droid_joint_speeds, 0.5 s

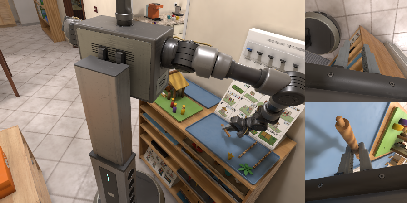R joints 53 82 -115 90 -8 33 -82, 315 -493 83, 23 64 -73, -15 77 62, 13. L joints 78 56 -106 110 -67 -15 50, 421 380 134, 0 0 -100, 100 -4 0, 25. Torso joints 934. Base. Camera -609 -432 862, 73 33 -59, 43 -90 4

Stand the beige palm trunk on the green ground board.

[0.04, -0.34, 0.37, 0.15, -0.30, -0.29, 1.81, 1.00, 0.00, 0.00, 0.00, 0.00, 0.00, 0.00, 0.00, 0.78, 0.000, 0.000, 0.000, 0.000]
